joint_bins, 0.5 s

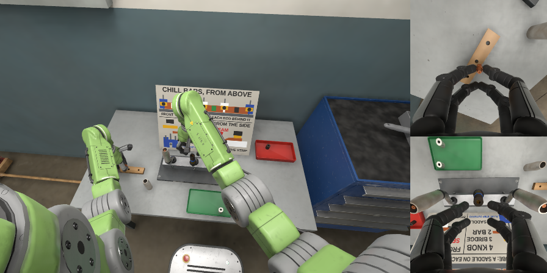R joints -35 13 49 44 129 136 73, 497 93 984, 0 0 -100, -1 100 0, 33, tips 18 -25 146, 18 24 146, -18 24 146, -18 -25 146. L joints 32 3 37 50 145 108 143, 464 435 828, 0 0 -100, -87 -49 0, 9, tips 19 14 146, 18 -11 147, -18 -6 145, -18 6 145. Torso joints 807. Base. Head 5 55. Camera 106 9 1643, 57 5 -82, 9 -100 0

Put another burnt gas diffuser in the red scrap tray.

128 129 115 133 137 113 140 69 128 128 128 128 128 128 128 128 128 128 128 128 128 128 128 128 128 128 128 0 128 128 128 128 128 128 128 128 128 128 128 128 128 128 128 128 128 128
